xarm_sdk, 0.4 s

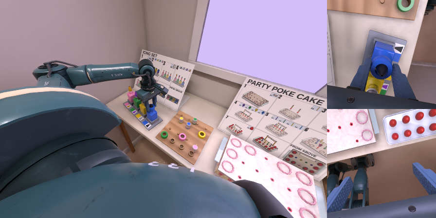R 300 -361 293, 0 0 -100, 0 -100 0, 110. L 377 355 125, 1 -1 -100, -99 11 -1, 37. Base. Head 38 46. Camera 93 49 534, 55 43 -72, 62 -79 0
right.set_servo_cartesian([300.3, -361.1, 292.7, -180.0, 0.0, 0.0])
right.set_gripper_position(850)
left.set_servo_cartesian([377.2, 355.0, 124.7, -179.6, -0.3, -96.2])
left.set_gripper_position(288)
base.move(0.0, 0.0, 0.0)
head.move(38.0, 46.1)

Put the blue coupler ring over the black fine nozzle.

right.set_servo_cartesian([300.3, -360.9, 292.7, -180.0, 0.0, 0.0])
left.set_servo_cartesian([375.8, 354.8, 121.8, -180.0, -0.2, -138.9])
left.set_gripper_position(250)
base.move(0.0, -0.2, 0.0)
head.move(37.9, 46.1)
